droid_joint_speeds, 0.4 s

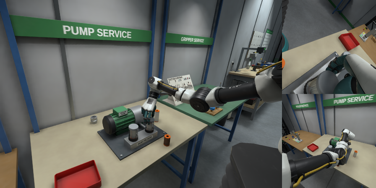R joints 42 36 52 64 -104 -94, 481 -448 134, 0 0 -100, 18 98 0, 54, tips 15 14 125, 24 83 126, 6 82 126, -10 40 66, -22 39 60. Torso joints 452. Base. Camera 313 298 593, 28 -89 -35, -95 -31 4

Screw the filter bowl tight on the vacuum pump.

[-0.48, 0.19, 0.64, 0.30, 0.48, 0.86, 0.63, 0.005, 0.054, -0.010, -0.002, -0.030, -0.002, 0.000, -0.028, -0.007, 0.000, 0.000, -0.007, 0.002, 0.000, -0.008, 0.000, 0.000, 0.000, 0.000]
